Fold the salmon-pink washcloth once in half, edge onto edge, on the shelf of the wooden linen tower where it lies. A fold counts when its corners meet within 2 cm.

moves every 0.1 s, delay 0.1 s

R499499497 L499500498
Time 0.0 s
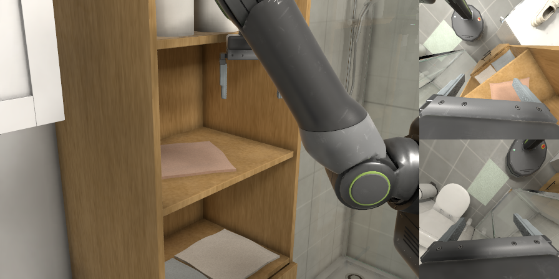C519 R758595504500600500400500496110e758535431 L522555484500600500400500496110e512498411

L497505497501500501500
L495513495503501501500
L494523495505502502500
L495532498508503503500
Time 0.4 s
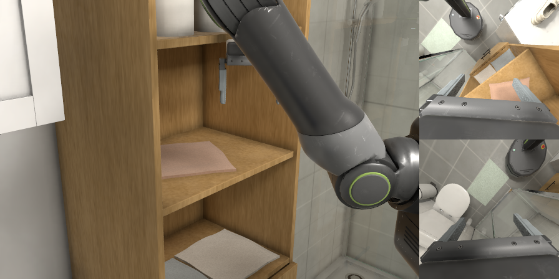C519 R758595504500600500400500496110e758535431 L521561483498600504400498497110e505504409

L500534501510505503500
L506531504512506502500
L511524505512506501500
L512518505510505500500
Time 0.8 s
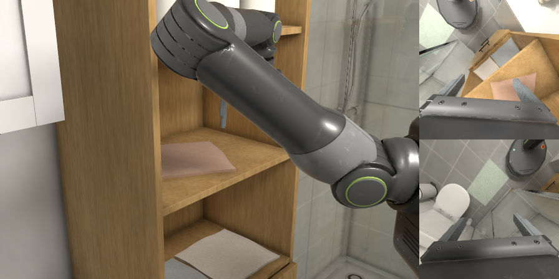C519 R757594504500600500400500496110e758535431 L523575485495598522400494505110e490520409

L511512503508504500500
L509508502506504500500
L505504500503503499500
L502501499501501499500
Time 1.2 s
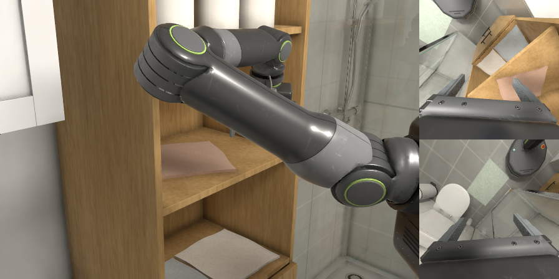C519 R758595504500600500400500496110e758535431 L528579487497595530401494510110e485527411

hold
hold
hold
hold
R499498498 L498499498
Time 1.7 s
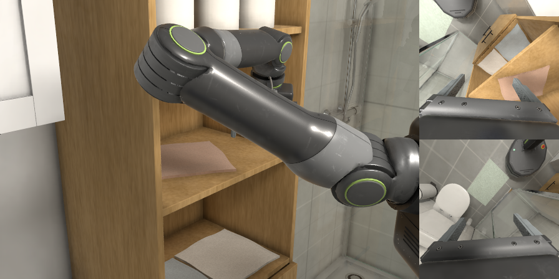C519 R758595504500600500400500496110e758535431 L528579487497595531401494510110e486526411

R499494498e499493500 L498495498e498497501
R499486497e500487500 L498487498e499488501
R500479497e499480500 L499479497e502478499
R500474497e498476500 L499475497e506471497
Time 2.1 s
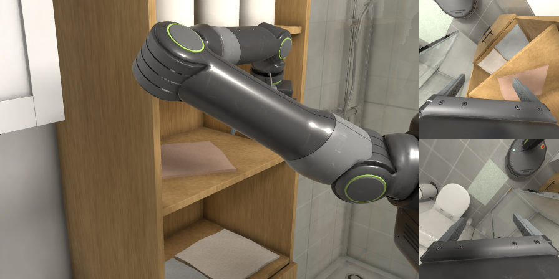C519 R757589504500600500400500496110e758530431 L528573487498595531401494510110e486521410

R500476497e498476500 L499477498e504473498
R500479497e499477501 L499479498e501477500
R499479497e499477501 L499480498e501478500
R499482498e499479501 L498482498e499481501
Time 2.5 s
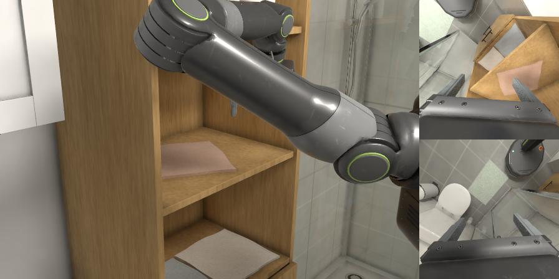C519 R758580504500600500400500496110e758520431 L528564487497595531401494510110e487511410

R499489498e501484501 L498489498e496489504
R499496497
hold
hold
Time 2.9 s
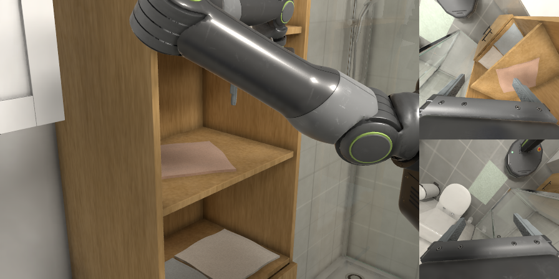C519 R757576504500600500400500496110e758517431 L528561487498595531401494510110e485509411

hold
hold
hold
L498501499
L496504501501501501500
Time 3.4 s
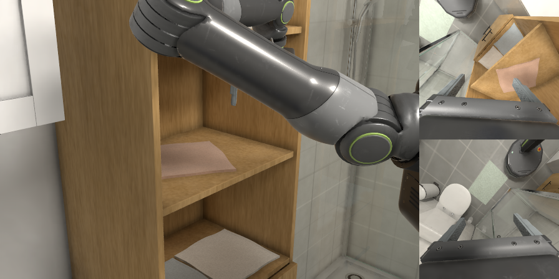C519 R758576504500600500400500496110e758517431 L528560487497595531401494510110e485509411

L494506504502502501500
L492509506502502501500
L489512509502502502500
L489514511503502502500e487530514
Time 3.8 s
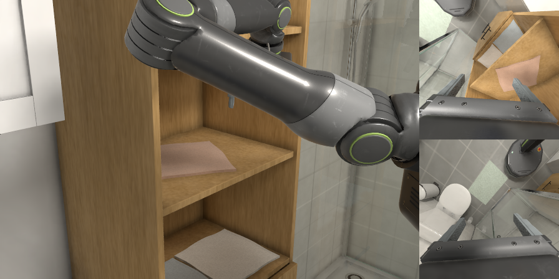C519 R757576504500600500400500496110e758517431 L525565491496594533401492513110e481516415

L490516512504502502500e483545520
L490518515505502503500e486547520
L490520517506501503500e490549521
L493521518506500502500
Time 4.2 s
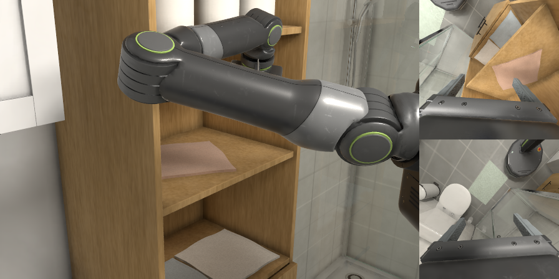C519 R757576504500600500400500496110e758517431 L521572497494592539402488515110e475537423

L495522518506498501500
L496521518507497501500
R500499497 L499521517507497501500
L501520516506496500500
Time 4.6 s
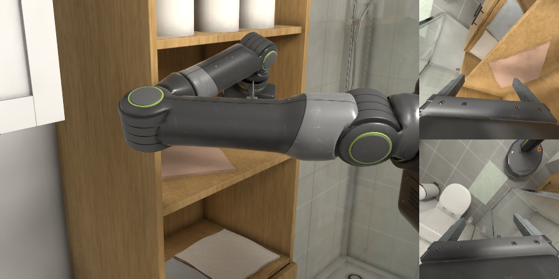C519 R757576504500600500400500496110e758517431 L519582506492588548402485511110e475561433

L503519515505494499500
L504518513505494499500
L505517510504494498500
L505515507503494498500
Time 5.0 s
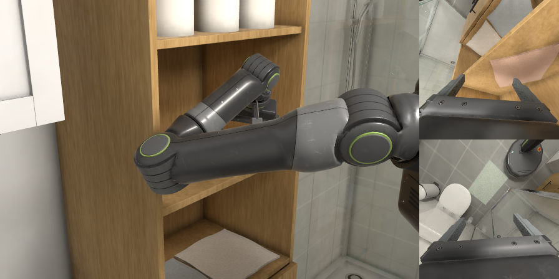C519 R757576504500600500400500496110e758517431 L521590514489584553401486501110e482582441

L505512505503494499500
L505510503502495499500
L504507502501496498500
L502504501501497499500
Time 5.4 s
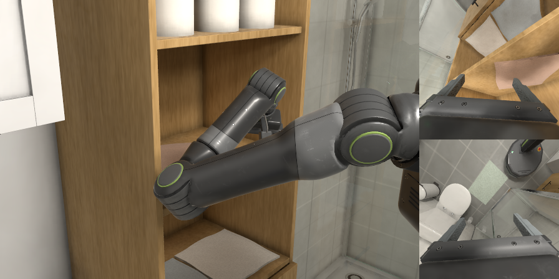C519 R758576504500600500400500496110e758517431 L523596516487582555401489493110e489594445

L500502500
hold
hold
hold
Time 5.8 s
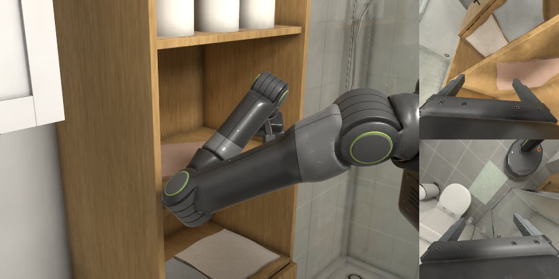C519 R757576504500600500400500496110e758517431 L524597517486582556401489491110e490596446

hold
L499499498
L498499497
L498499497
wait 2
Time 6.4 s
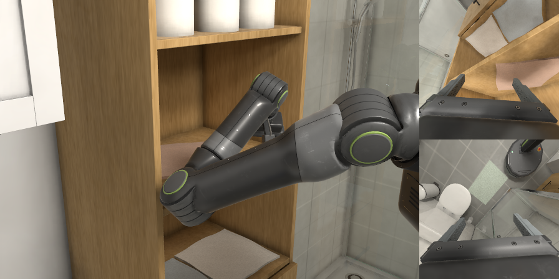C519 R758576504500600500400500496110e758517431 L524597516486582555401489491110e489595445

L491499508501497500495
L482499518501493501486
L476498526501489501500
L471498532502487502478
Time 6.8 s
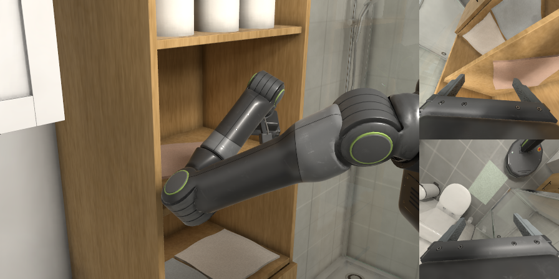C519 R757576504500600500400500496110e758517431 L518596522481581555402489483106e493597449

L469498533502485503500
L469498532502484503494
L471498528502483503500
L474499524503483503496
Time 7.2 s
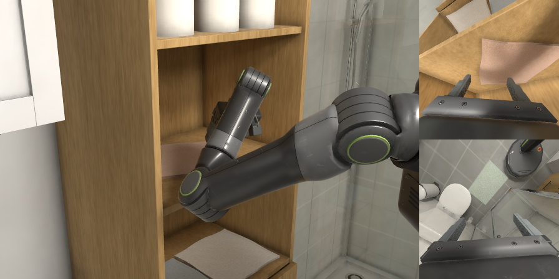C519 R757576505500600500400500496110e758517431 L505596537466579551409486461082e501600461

L478499520503483503500
L480500518502483503496
L482500516502483503500
L483500515503483503497
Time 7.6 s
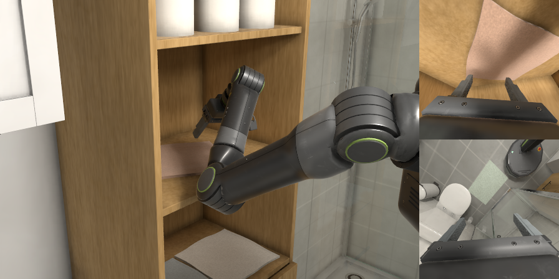C519 R758576504500600500400500496110e758517431 L496596547451577542423484439074e510601470

L483500514503483503500
L484501513502484503497
L485501511502484503500
L485501511503483503497
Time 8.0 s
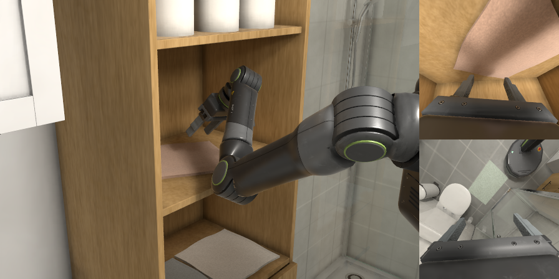C519 R758576505500600500400500496110e758517431 L489597553439573530441483421068e517599479

L486501511503483503500
L487501511502483503497
L487501511502484503500
L487500510503484503497
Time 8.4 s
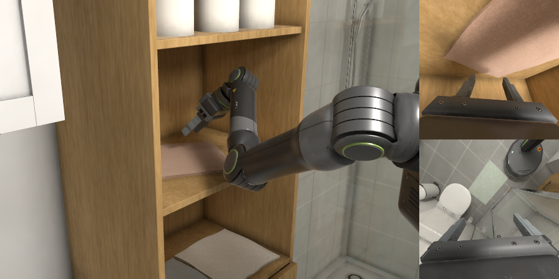C519 R758576505500600500400500496110e758517431 L483598559430570515465484408062e523593487

L487501510503484503500
L487501509502484502500
L489501508502485502500
L491500507502488502497
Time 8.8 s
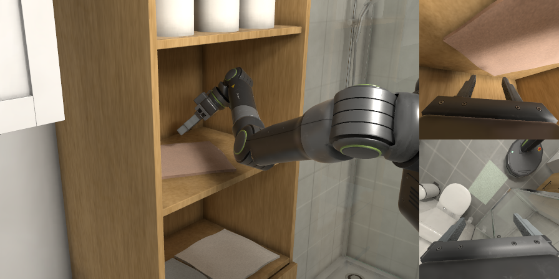C519 R758576505500600500400500496110e758517431 L477599564426567498489486402059e529581496

L493500505502491502500
L494499502502493501500
hold
L499499498
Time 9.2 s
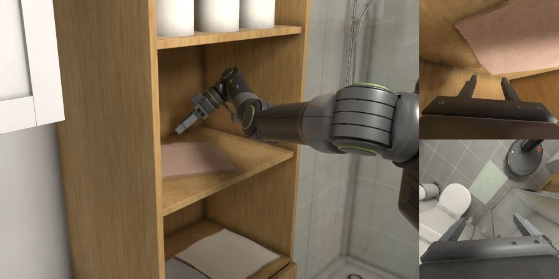C519 R758576505500600500400500496110e758517431 L475599567425565490503488401056e532571501

L499500497
L499499497500500500500
L499500497
hold
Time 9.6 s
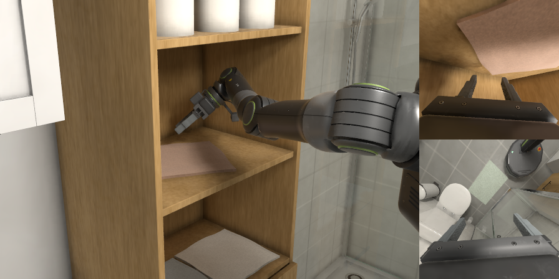C519 R758576505500600500400500496110e758517431 L474599567425565490503488401056e532570501

L500501497
L499506497500501500500
L497512498500503500500
L497517498500504500500
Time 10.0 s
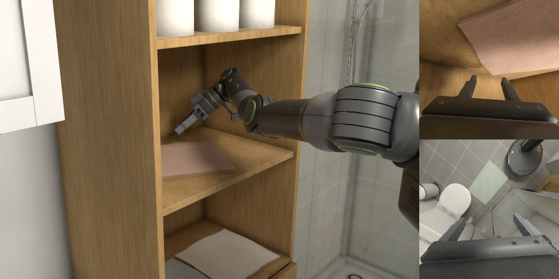C519 R758576505500600500400500496110e758517431 L474601567425565490502487401056e532572500

L497517498500503500500
L498515497500502500500
L499512497
L499509497
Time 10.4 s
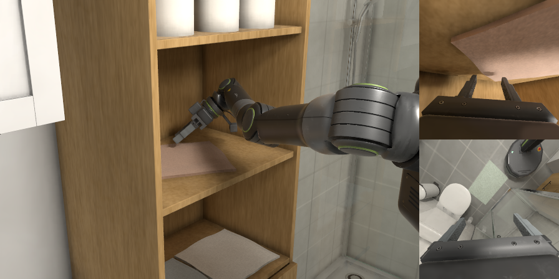C519 R758576505500600500400500496110e758517431 L473609568424565493498487401056e532576499

L500505497
L500502497
hold
hold
